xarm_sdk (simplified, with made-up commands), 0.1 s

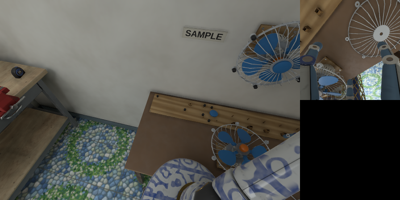R 356 -434 919, -1 1 -100, -96 -28 1, 142, tips 0 -82 146, 71 41 147, -71 41 146. Base. Camera 14 168 1548, 61 14 -78, 23 -97 0
arm.set_servo_cartesian([355.7, -434.5, 919.4, 179.7, 0.8, -73.7])
arm.set_gripper_position(850)
arm.move_thumb(0.0, -82.0, 146.1)
arm.move_index(71.5, 40.7, 147.1)
arm.move_middle(-70.8, 40.9, 146.3)
base.move(0.0, 0.0, 0.0)

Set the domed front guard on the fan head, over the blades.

arm.set_servo_cartesian([342.6, -483.7, 890.5, 180.1, 0.0, -67.5])
arm.move_index(71.4, 40.6, 147.1)
arm.move_middle(-70.9, 40.9, 146.2)
base.move(0.0, 0.1, 0.0)
